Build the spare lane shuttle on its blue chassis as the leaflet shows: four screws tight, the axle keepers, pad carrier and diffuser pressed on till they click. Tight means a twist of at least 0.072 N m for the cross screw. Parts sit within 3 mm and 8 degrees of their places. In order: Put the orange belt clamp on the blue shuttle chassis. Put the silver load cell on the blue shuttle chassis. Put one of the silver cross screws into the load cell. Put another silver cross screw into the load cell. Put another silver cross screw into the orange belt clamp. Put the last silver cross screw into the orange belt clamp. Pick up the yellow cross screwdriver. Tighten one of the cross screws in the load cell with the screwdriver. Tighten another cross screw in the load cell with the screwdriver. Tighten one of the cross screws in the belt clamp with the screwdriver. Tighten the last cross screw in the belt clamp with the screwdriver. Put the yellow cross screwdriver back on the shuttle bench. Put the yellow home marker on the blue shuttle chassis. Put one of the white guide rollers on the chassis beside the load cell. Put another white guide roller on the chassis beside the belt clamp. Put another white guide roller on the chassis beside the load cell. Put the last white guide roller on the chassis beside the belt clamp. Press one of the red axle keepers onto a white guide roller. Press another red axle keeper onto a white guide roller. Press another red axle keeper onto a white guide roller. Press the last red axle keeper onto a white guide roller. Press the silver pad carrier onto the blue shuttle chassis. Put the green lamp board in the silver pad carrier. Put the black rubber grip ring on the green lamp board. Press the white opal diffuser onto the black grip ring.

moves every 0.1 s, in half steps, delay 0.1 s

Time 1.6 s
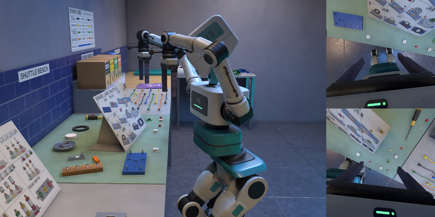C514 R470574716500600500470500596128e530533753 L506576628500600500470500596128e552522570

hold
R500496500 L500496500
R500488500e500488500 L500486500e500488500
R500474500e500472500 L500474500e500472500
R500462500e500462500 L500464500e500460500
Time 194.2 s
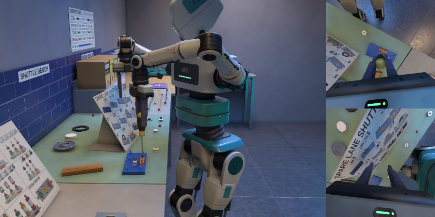C514 R453581635500600499596500528054e446518710 L476597569500600499545499411029e540514533

L501508498503606500500
L501508498503608500500
L501508498503608500500
L500508500501608498500e500520490
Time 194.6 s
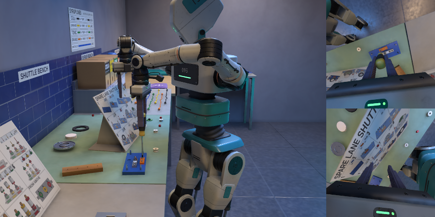C514 R453581635500600499596500528054e446518710 L476597568500600499468499405029e540519531

L500508500501606498500e499518492
L500508500501606498500e499520492
L501508498503604500500e500522490
L501508498503580500500
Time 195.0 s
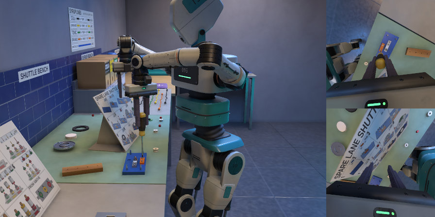C514 R453581635500600499596500528054e446518710 L476597568500600499410499456029e539522529

L502508501501552498500
L502508501501530498500
hold
hold
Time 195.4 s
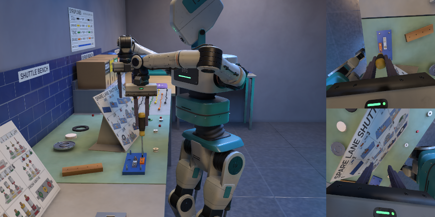C514 R453581635500600499596500528054e446518710 L476597568500600499400500495029e539524528

R507484480482500494494 L502504501501492498500
R518468461461500488500 L502498501501482498500
R524456448447500484500 L502482501501484498500
R529450439439500481500e512536570 L502462501501492498500
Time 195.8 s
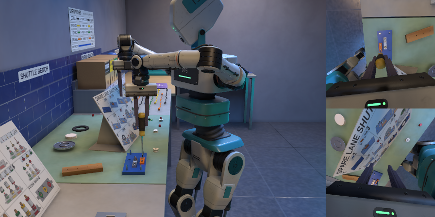C514 R455578631505599486596500528054e446520715 L476597568500600499401500489029e539524528

R532456431436500481500 L500448500
R530470427438500483500 L500444503502504501500
R523496440455500486500 L495446514509522504500
R516516457474500491500 L493452522520540507500
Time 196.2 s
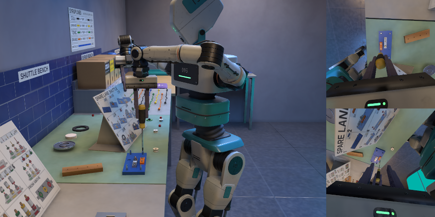C514 R462569617516581444596500528048e448530728 L476587568500600501401500486029e540521529

R509516474 L491462531527554513500
L488470539528562519500e515524481
L488478546527564523500e511528483
R499502502 L487486550528562526500e508536483
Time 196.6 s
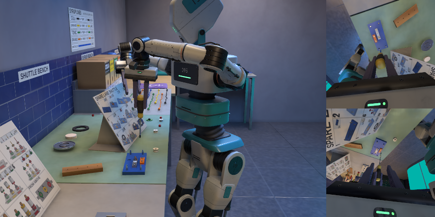C514 R464571610519573435596500528048e447533729 L474578575494598519403489523029e543524526

L485492549527562531500e505544484
L485492549526560535500e505546484
L487492550524558538500
L487492550523556543500
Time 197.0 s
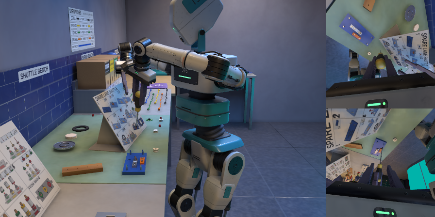C514 R464571611519573435596500528048e447533729 L471576586487589543429461559029e544533523

L486494547523552545500
L487494543520546543500
L492494527511528528500
hold
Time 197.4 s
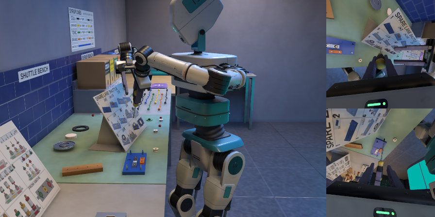C514 R464571611519573435596500528048e447533729 L468574596481575563473434570029e545544520

hold
hold
R505518484
R510534470
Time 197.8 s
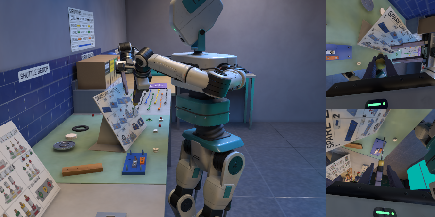C514 R464571611519573435596500528048e447533729 L468574598480573565479432570029e545545520

R512542464
R513538467
R509528479
R503514490
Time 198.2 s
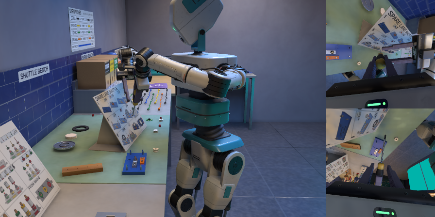C514 R466579604520574435596500528048e444534722 L468574597480574565479432570029e545545520

R501504496
hold
hold
R500500500500500500460
R500500500500500500460
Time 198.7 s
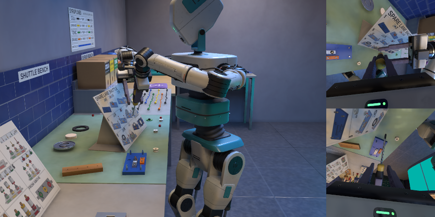C514 R467581602519573435596500528048e443534720 L468574598480574565479432570029e545545520

R500500500500500500460
R500500500500500500460
hold
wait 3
L500500500500502500525
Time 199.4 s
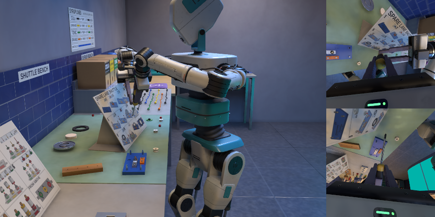C514 R467581602520573435596500528026e443534720 L468574598480574565479432570029e545545520

hold
hold
hold
hold
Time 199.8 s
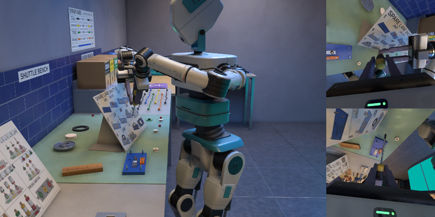C514 R467581602519574435596500528026e443534720 L468574598481574565479432571052e545545520

hold
L504488491
L509468472
L512448454
